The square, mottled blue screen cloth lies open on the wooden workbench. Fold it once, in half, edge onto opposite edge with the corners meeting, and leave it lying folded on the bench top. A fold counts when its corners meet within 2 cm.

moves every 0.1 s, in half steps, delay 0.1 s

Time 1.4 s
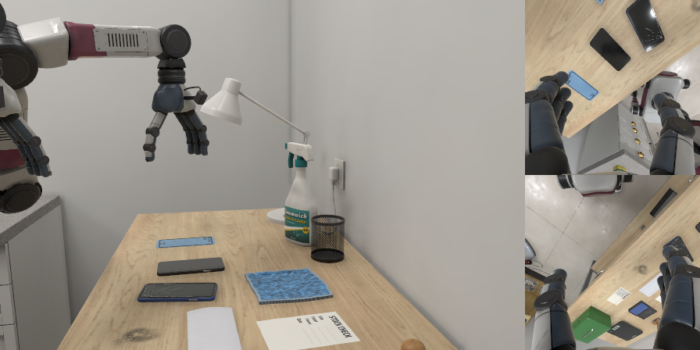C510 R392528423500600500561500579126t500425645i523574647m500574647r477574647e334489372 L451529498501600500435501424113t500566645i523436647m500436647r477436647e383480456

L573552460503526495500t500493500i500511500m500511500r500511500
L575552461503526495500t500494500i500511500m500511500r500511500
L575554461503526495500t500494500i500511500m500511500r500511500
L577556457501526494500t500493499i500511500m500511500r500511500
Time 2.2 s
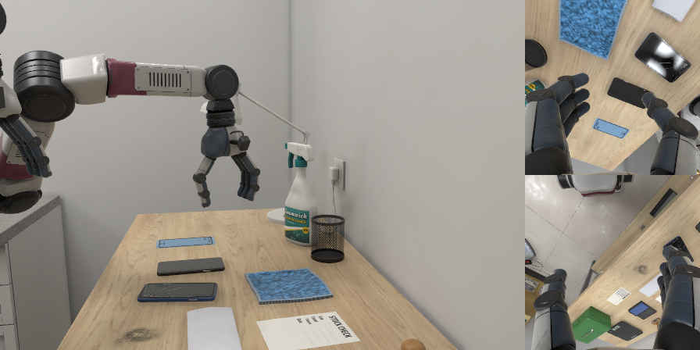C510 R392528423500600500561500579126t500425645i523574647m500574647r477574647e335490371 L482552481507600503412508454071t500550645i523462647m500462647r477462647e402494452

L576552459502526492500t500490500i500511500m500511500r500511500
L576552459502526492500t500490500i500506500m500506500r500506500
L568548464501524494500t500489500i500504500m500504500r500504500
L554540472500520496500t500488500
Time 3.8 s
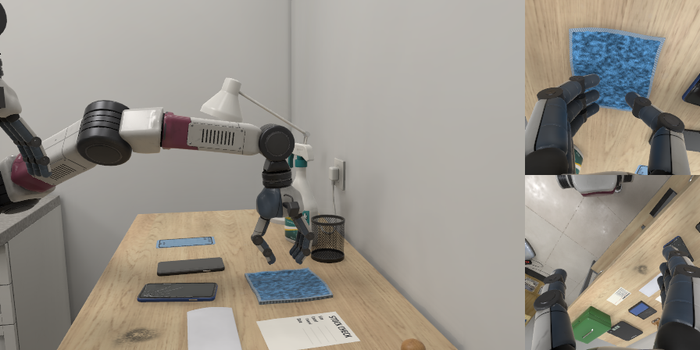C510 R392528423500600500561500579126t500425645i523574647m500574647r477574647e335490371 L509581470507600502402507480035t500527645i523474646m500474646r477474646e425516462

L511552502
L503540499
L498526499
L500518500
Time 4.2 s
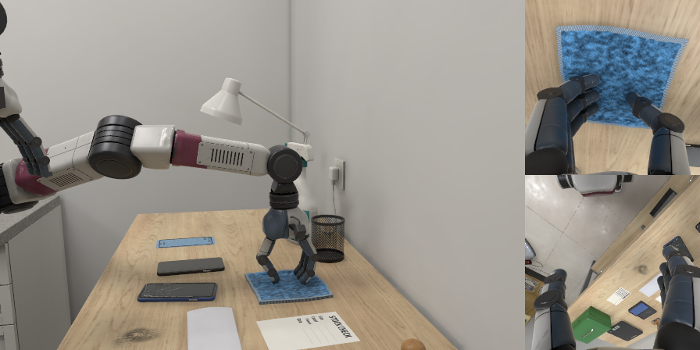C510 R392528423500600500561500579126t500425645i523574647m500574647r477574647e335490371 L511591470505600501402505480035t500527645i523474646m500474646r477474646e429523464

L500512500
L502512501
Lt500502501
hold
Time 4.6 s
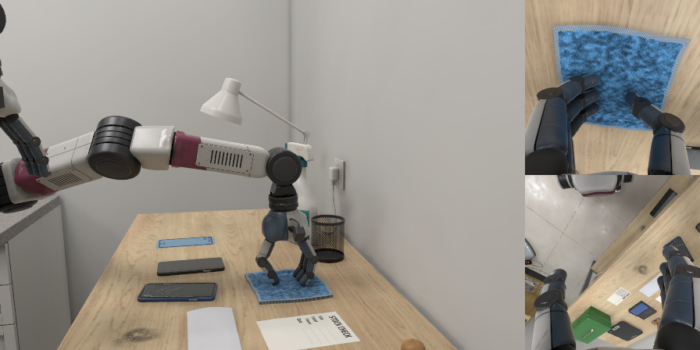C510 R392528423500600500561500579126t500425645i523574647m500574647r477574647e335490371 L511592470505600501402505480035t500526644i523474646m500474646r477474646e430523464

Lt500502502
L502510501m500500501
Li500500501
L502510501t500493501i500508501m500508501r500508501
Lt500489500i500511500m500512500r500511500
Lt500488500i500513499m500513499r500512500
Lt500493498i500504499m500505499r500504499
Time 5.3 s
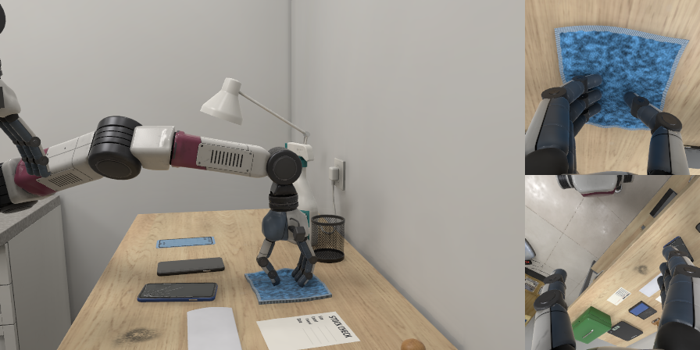C510 R392528423500600500561500579126t500425645i523574647m500574647r477574647e335490371 L511591470504600501402505480026t500523645i523479647m500479647r477479647e430523464

Lt500483493i500510497m500510496r500509497
Lt500474487i500514494m500514494r500514494
L503500499499500502500t500475487i500515494m500515494r500514494
L503488499499500506500
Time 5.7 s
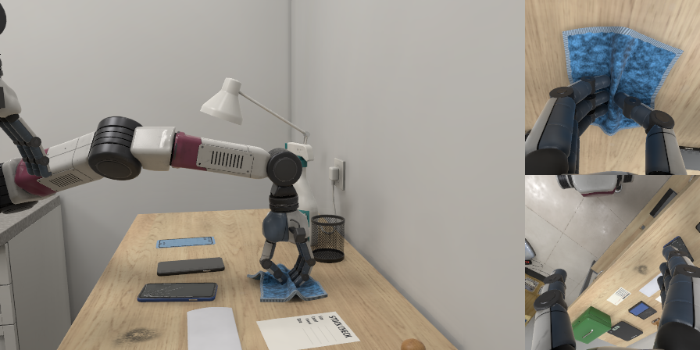C510 R392528423500600500561500579126t500425645i523574647m500574647r477574647e335490371 L511592470505600501402505480002t500509641i523491644m500489644r477490644e430523464

L504480500496500511500i500506499m500515496r500506499
L504474500495500516500t500483490i500503500m500516495
L502472504497500512500t500485492r500502500
L501470503t500489494m500516494r500501500
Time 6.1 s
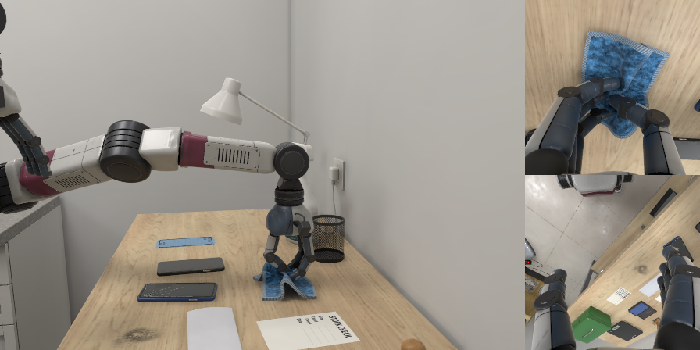C510 R392528423500600500561500579126t500425645i523574647m500574647r477574647e335490371 L512588470498600499402498480000t500503639i523500641m500486646r477499641e434526471

L500478500501500503500t500493497i500498501m500515495r500499501
L500490500t500496499i500496502m500513496r500497502
Lt500499500i500495503m500511497r500496502
Lt500501501i500495503m500510497r500495502
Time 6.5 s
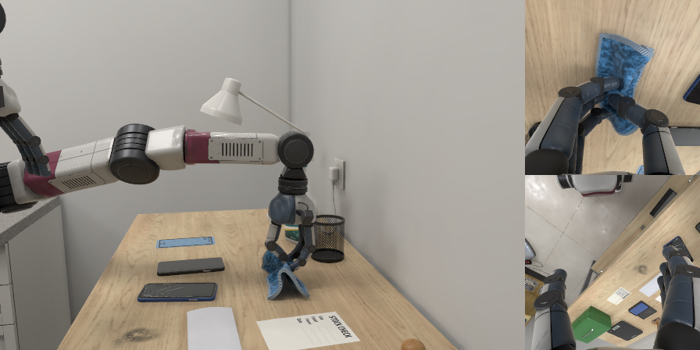C510 R392528423500600500561500579126t500425645i523574647m500574647r477574647e335490371 L512584470495600499402495480000t500503640i523499642m500486647r477498642e435528475

Lt500502502i500496503m500509498r500495503
Lt500503502i500496502m500507498
Lt500503502
hold
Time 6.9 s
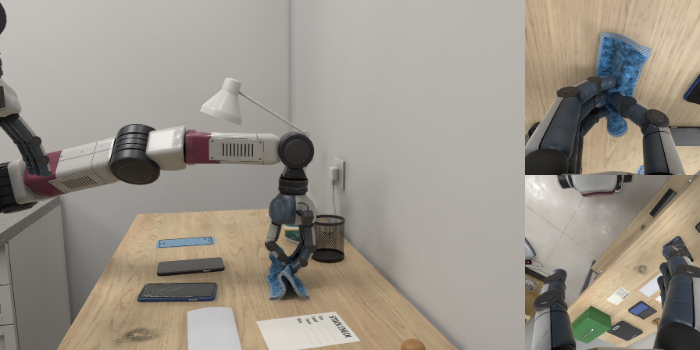C510 R392528423500600500561500579126t500425645i523574647m500574647r477574647e335490372 L512584471495600499402495480002t500506642i523495645m500487648r477493645e435528475

Lt500502501r500499500e501500510
Lt500502501i500499501
Lm500504499e500490516
Lt500501501r500499501
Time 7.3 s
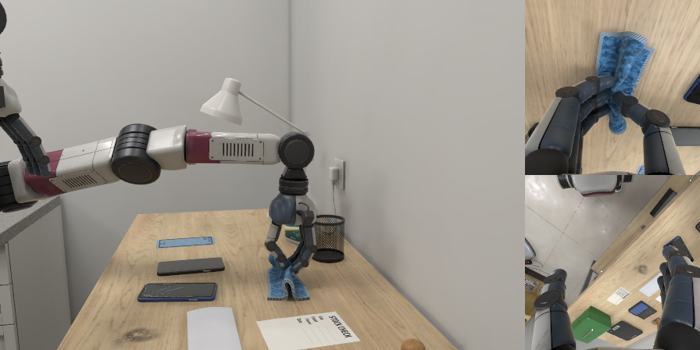C510 R392527423500600500561500579126t500425645i523574647m500574647r477574647e334489372 L512584471495600499402495480003t500509644i523493646m500489647r477492646e435528477

L501498498i500499500e502488515
L500486500t500501500e501490514
L500470500
L497468498
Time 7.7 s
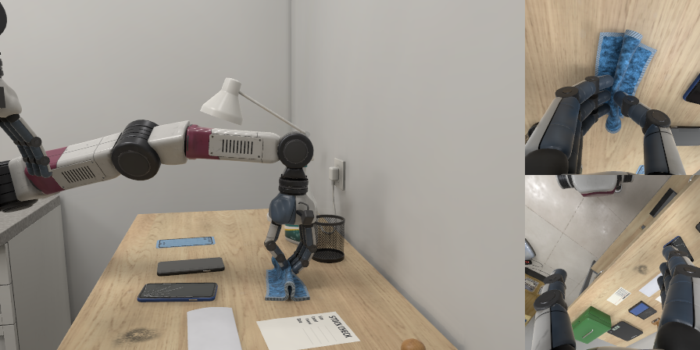C510 R392528423500600500561500579126t500425645i523574647m500574647r477574647e335489372 L512583470495600499402495480003t500511645i523492646m500490647r477491647e436525480

L493468496
L481476496498500508500
L471488494496500514500
L467502492498500508500
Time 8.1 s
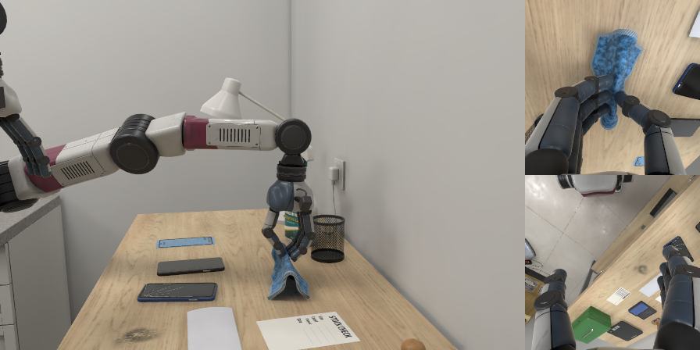C510 R392528423500600500561500579126t500425645i523574647m500574647r477574647e335489372 L510576470493600499402493480003t500511644i523491646m500491647r477491647e435523480

L466506491500500496500
L461502491503500488500t500499500
L458506492504500481500
L454518491506500474500
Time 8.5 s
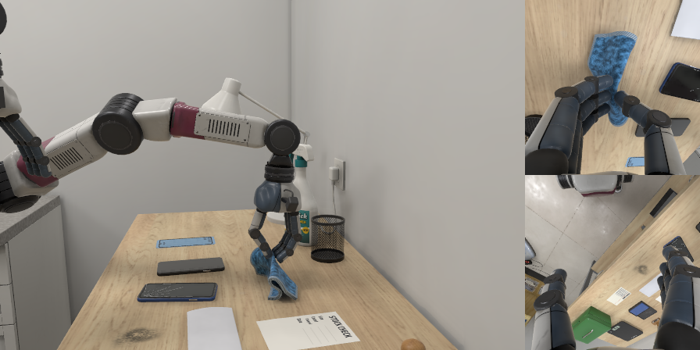C510 R392528423500600500561500579126t500425645i523574647m500574647r477574647e335489372 L503577468494600498402493480003t500512644i523491646m500491647r477491647e428510474

L446526489509500466500
L446528489510500459500
L451534492510500459500
L459538494509498461500
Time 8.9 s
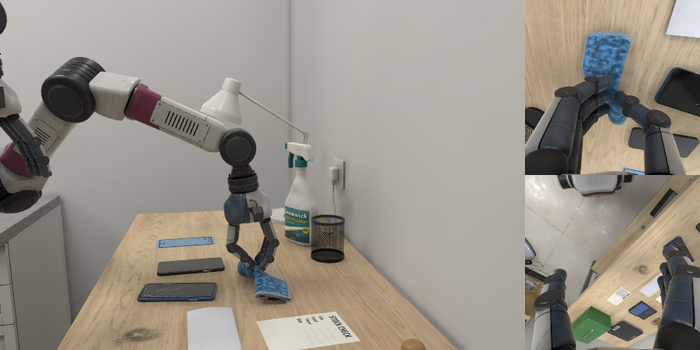C510 R392528423500600500561500579126t500425645i523574647m500574647r477574647e335489372 L493582466517598503404518480003t500511644i523491646m500491647r477491647e410494462

L466538494509498461500
L473532495509500461500
L480522498509500466500
hold
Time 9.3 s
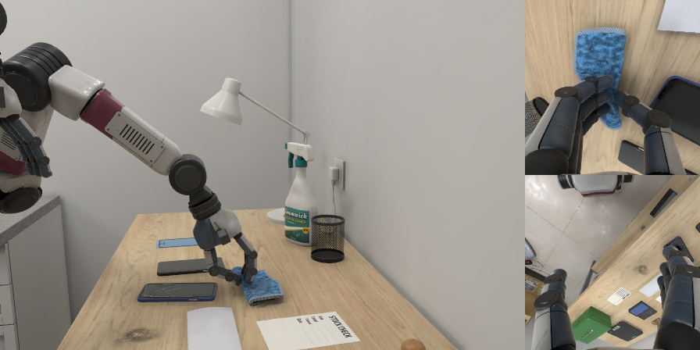C510 R392528423500600500561500579126t500425645i523574647m500574647r477574647e335489372 L486589465544589509413545481003t500511644i523491646m500491647r477491647e397489453

L500504500501500494500
hold
hold
L509488501497500517500
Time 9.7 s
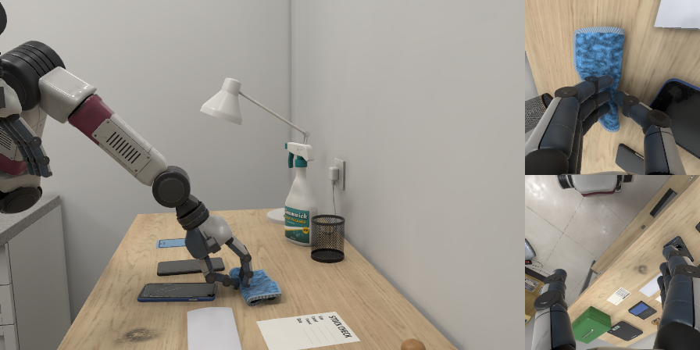C510 R392528423500600500561500579126t500425645i523574647m500574647r477574647e335489372 L485590465552585511417553482003t500511644i523491646m500491647r477491647e395489452

L520478502493500531500
L535468507492500537500
L548464510493500540500
L560462513492500542500
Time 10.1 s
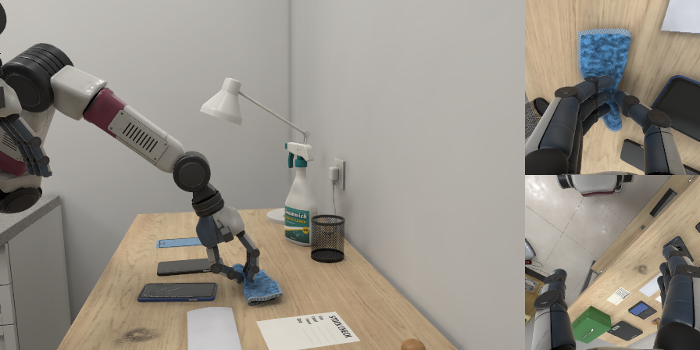C510 R392528423500600500561500579126t500425645i523574647m500574647r477574647e335489372 L489586465536593507409537481003t500511645i523491646m500491647r477491647e400490455

L565468516490500541500
L562474516492500537500
L557480513491500534500
L544486508492500530500
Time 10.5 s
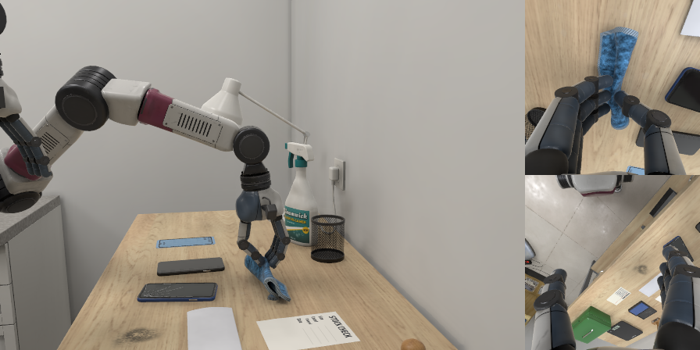C510 R392528423500600500561500579126t500425645i523574647m500574647r477574647e334489371 L501579468508600502403508479003t500512645i523491646m500491647r477491647e419501467

L534492506495500525500
L519494504495500516500
hold
hold
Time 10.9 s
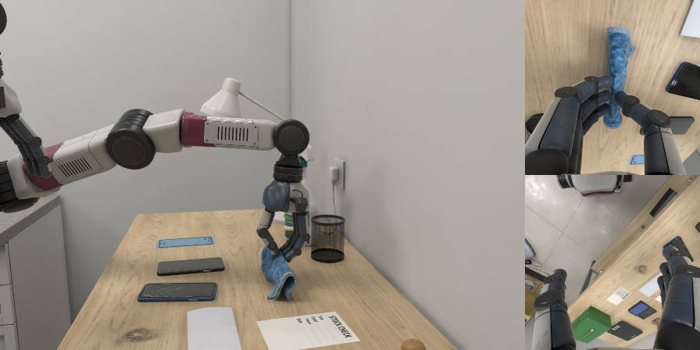C510 R392528423500600500561500579126t500425645i523574647m500574647r477574647e334489371 L508577470490599499403490479003t500512645i523491646m500491647r477491647e434521480

hold
hold
hold
hold
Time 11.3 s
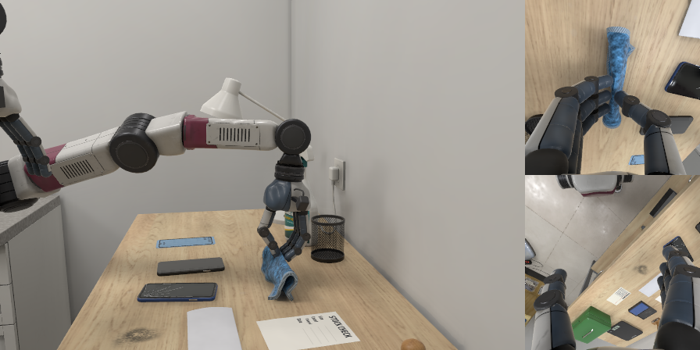C510 R392528423500600500561500579126t500425645i523574647m500574647r477574647e335489372 L508577470490599498403489479003t500512645i523491646m500491647r477491647e435522480

hold
L501500498
hold
hold
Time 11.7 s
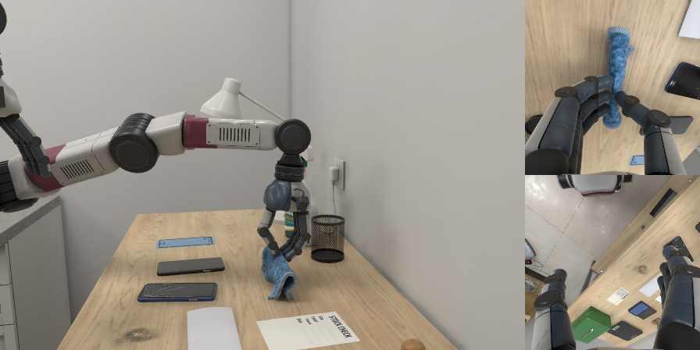C510 R392528423500600500561500579126t500425645i523574647m500574647r477574647e335489372 L508577470490599497403489479003t500512645i523491646m500491647r477491647e435522480

hold
hold
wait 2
L502492501496500500500
L503484502489500498500
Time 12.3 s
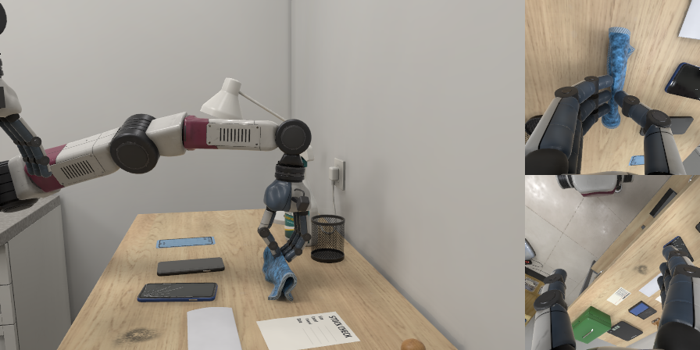C510 R392528423500600500561500579126t500425645i523574647m500574647r477574647e335489372 L508577469490599497403489479003t500512645i523491646m500491647r477491647e435522480

L503482502485500498500
L503486502487500499500
L503492502491500499500
hold
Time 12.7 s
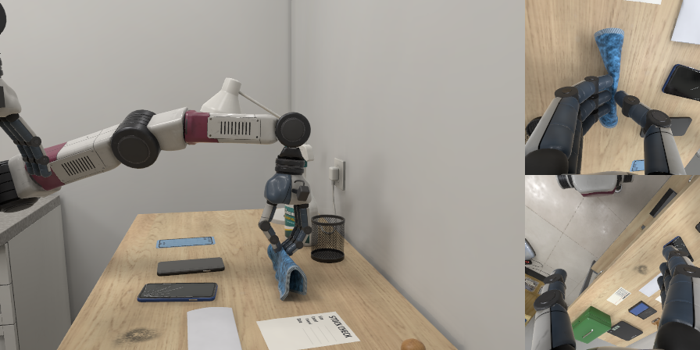C510 R392528423500600500561500579126t500425645i523574647m500574647r477574647e335489372 L509574470491599489403489480003t500512645i523491646m500491647r477491647e435520483

hold
hold
hold
hold
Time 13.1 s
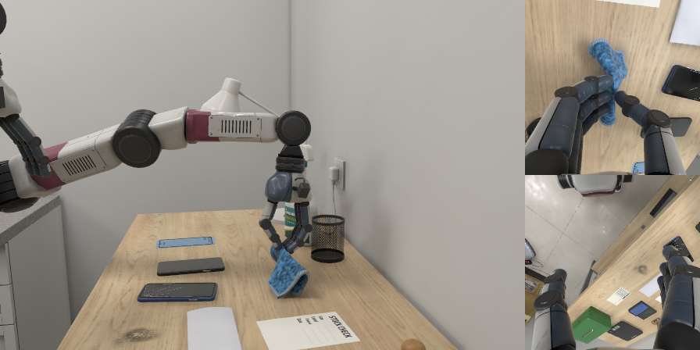C510 R392528423500600500561500579126t500425645i523574647m500574647r477574647e335489372 L509573470491599487403489480003t500512645i523491646m500491647r477491647e435520484

L499502502
hold
hold
hold
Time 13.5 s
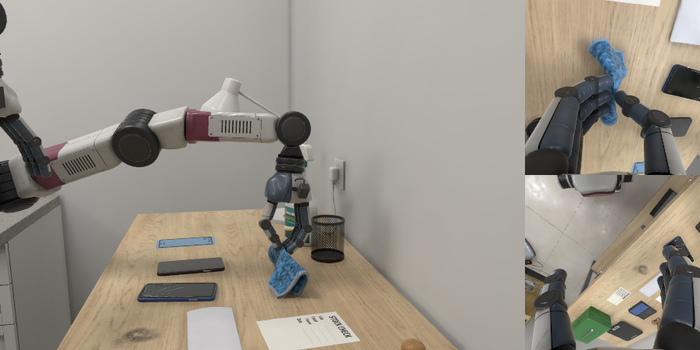C510 R392528423500600500561500579126t500425645i523574647m500574647r477574647e335489372 L509574470491599487403488480003t500512645i523491646m500491647r477491647e435520484

hold
hold
hold
hold
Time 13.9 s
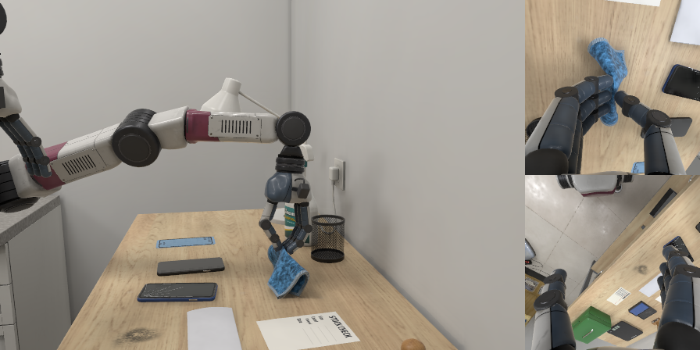C510 R392528423500600500561500579126t500425645i523574647m500574647r477574647e335489372 L509574470491599487403488480003t500512645i523491646m500491647r477491647e435520484

hold
hold
hold
hold
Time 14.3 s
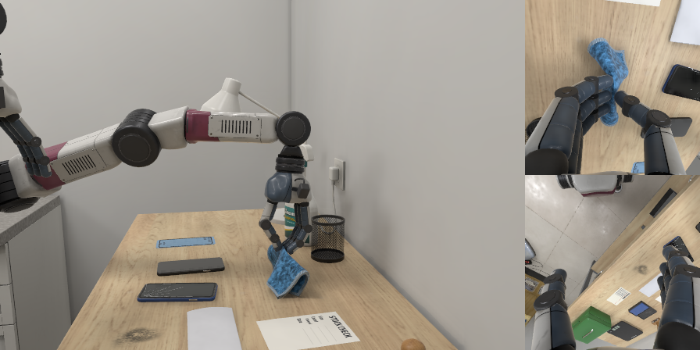C510 R392528423500600500561500579126t500425645i523574647m500574647r477574647e335489372 L509574470491599487403488480003t500512645i523491646m500491647r477491647e435520484

hold
hold
hold
hold
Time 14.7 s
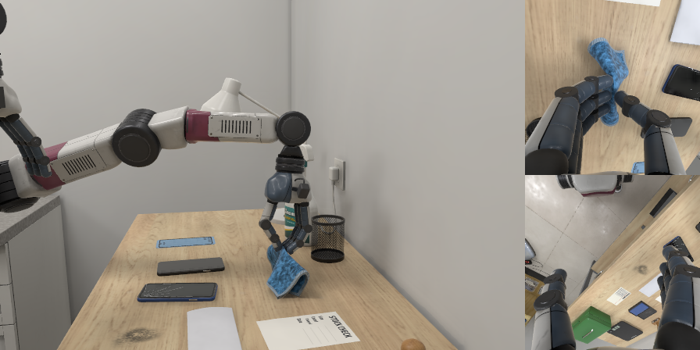C510 R392528423500600500561500579126t500425645i523574647m500574647r477574647e335489372 L509574470491599487403488480003t500512645i523491646m500491647r477491647e435520484

hold
hold
hold
L509508501503500495500
L519514504508500491500
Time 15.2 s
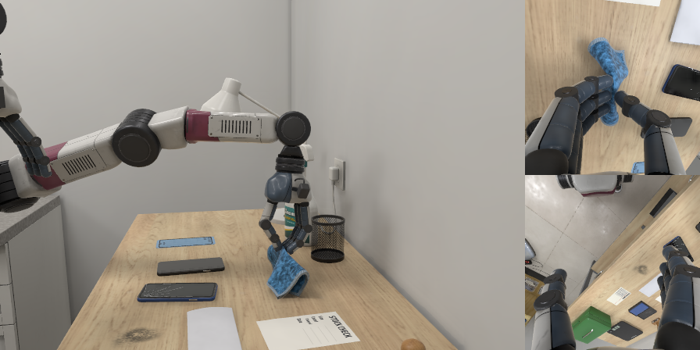C510 R392528423500600500561500579126t500425645i523574647m500574647r477574647e335489372 L509574470491599487403488480003t500512645i523491646m500491647r477491647e435520484

L525518505507500488500
L529516506508498486500
L529512506508498486500
L526510504508500486500
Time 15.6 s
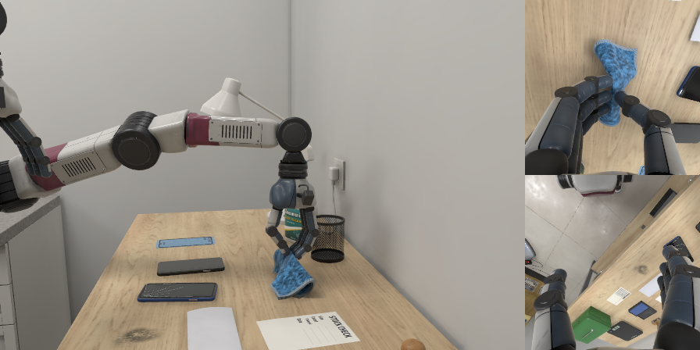C510 R392528423500600500561500579126t500425645i523574647m500574647r477574647e335489372 L514577471499600492402497480003t500512645i523491646m500491647r477491647e435521483

L517506503
hold
L500500500
hold
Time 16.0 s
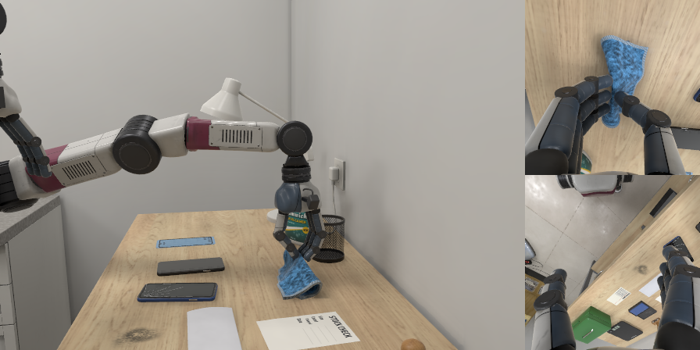C510 R392528423500600500561500579126t500425645i523574647m500574647r477574647e335489372 L517578472505600496402504480003t500512645i523491646m500491647r477491647e436523482

L500500500501500498500
hold
hold
hold
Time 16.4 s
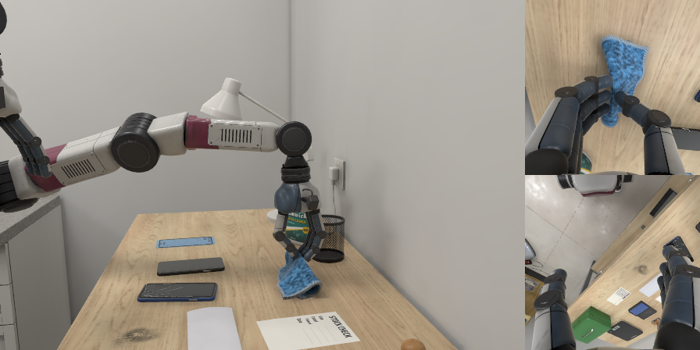C510 R392528423500600500561500579126t500425645i523574647m500574647r477574647e335489372 L517578472505600496402504480003t500512645i523491646m500491647r477491647e435522481

hold
L512502503501498494500
L527504505503498488500
L535510507505500484500
L537516508507500481500
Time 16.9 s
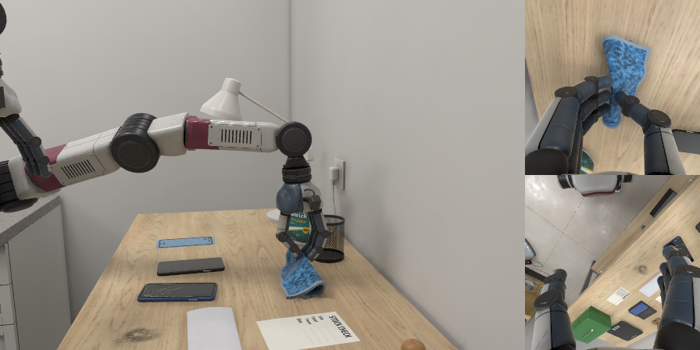C510 R392528423500600500561500579126t500425645i523574647m500574647r477574647e335489372 L520579472509600497403509479003t500512645i523491646m500491647r477491647e435523481

L535522507509500482500
L534524506507500484500
L531528507509500485500
L527530505508500486500
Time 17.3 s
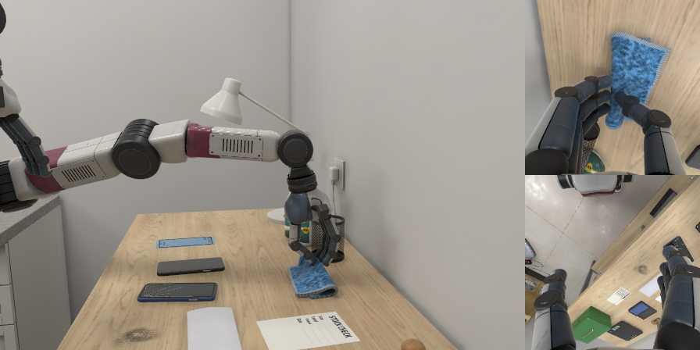C510 R392528423500600500561500579126t500425645i523574647m500574647r477574647e335489372 L528583474521598502404521480003t500511645i523491646m500491647r477491647e436526480

L522528502504500489500
L517524503
L510516503
L504506500501500498500
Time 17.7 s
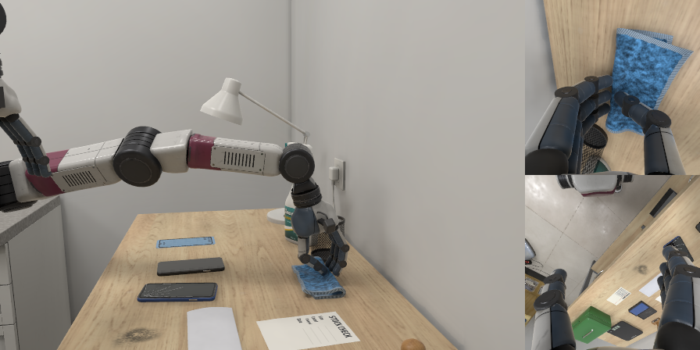C510 R392528423500600500561500579126t500425645i523574647m500574647r477574647e335489372 L532589475529596506406529481003t500511645i523491646m500491647r477491647e437530479

hold
hold
hold
Lm500501499
L500500500t500502500i500498500m500498499r500497500
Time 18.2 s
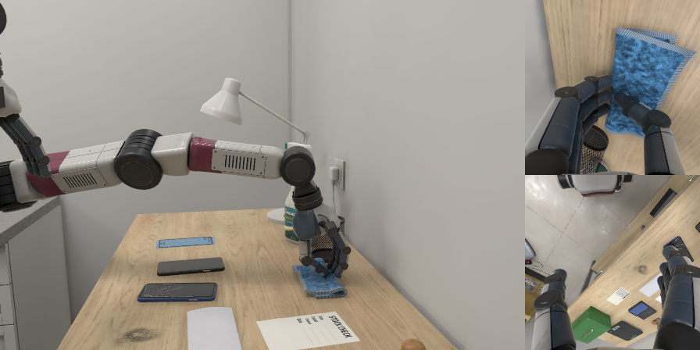C510 R392528423500600500561500579126t500425645i523574647m500574647r477574647e335489372 L533589475529595506407530481003t500511645i523491646m500491647r477491647e437531479

Lt500505501i500494501m500495500r500494500
Lt500507500i500492500m500493500r500493500
Lm500494500
hold
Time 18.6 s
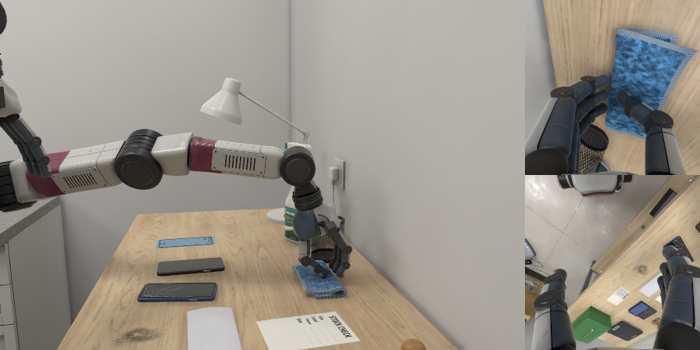C510 R392528423500600500561500579126t500425645i523574647m500574647r477574647e335489372 L533589475529595506407530481012t500516645i523486647m500486647r477485647e437531479

Lt500503500
Lt500503500r500499500
L500496500t500509500i500494500m500494500r500494500
L500478500499500497500t500510500m500494500r500493500
L498460499t500510500i500494500m500494500
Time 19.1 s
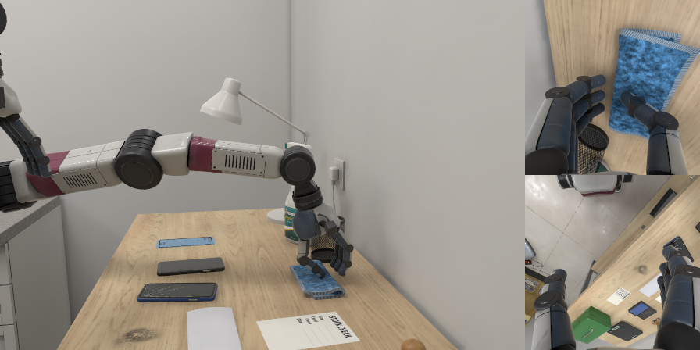C510 R392528423500600500561500579126t500425645i523574647m500574647r477574647e335489372 L533589475529595506407530481023t500521644i523481646m500481646r477481647e437530480

L488444497t500505500i500495500m500495500r500495500
L476442497501500503500t500501500
L461440491e466430468
L457448491
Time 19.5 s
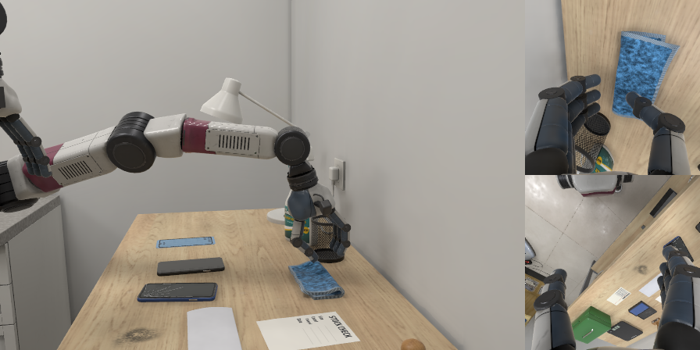C510 R392528423500600500561500579126t500425645i523574647m500574647r477574647e335489372 L530578474530595506407530481035t500528645i523475646m500475647r477475647e434521478

L469468493
hold
hold
hold
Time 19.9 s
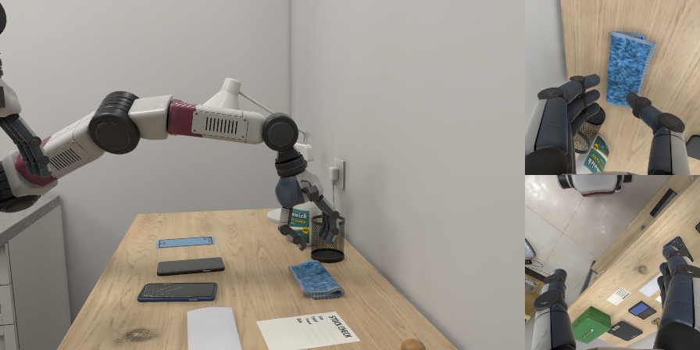C510 R392528423500600500561500579126t500425645i523574647m500574647r477574647e335489372 L525572473530595506407530481035t500527645i523475646m500475647r477475647e428511473

hold
hold
hold
L502500501
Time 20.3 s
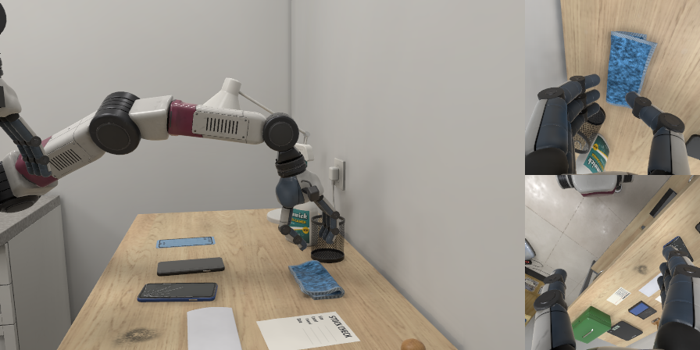C510 R392528423500600500561500579126t500425645i523574647m500574647r477574647e334489372 L525572473529595506407530481035t500527645i523475646m500475647r477475647e428511473

hold
hold
hold
hold
L515518486501500491500
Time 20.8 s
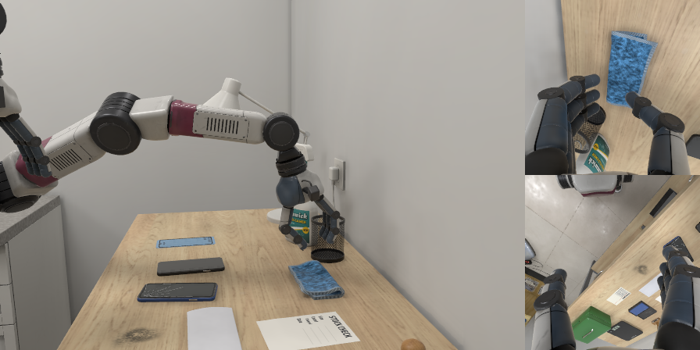C510 R392528423500600500561500579126t500425645i523574647m500574647r477574647e334489372 L525572473529595506407530481035t500527645i523475646m500475647r477475647e428512473

L532536470503500483500
L540548464505500480500
L539546465505500480500
L524540479502500485500
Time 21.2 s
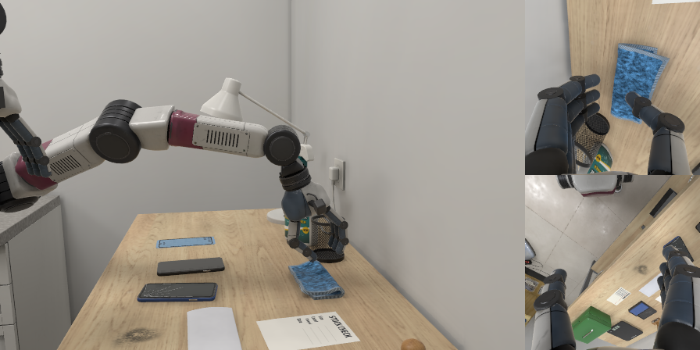C510 R392528423500600500561500579126t500425645i523574647m500574647r477574647e335489372 L530578469538592508410539481035t500527645i523475646m500475647r477475647e429517470

L510536492
L503530499
L503522499
L509512501
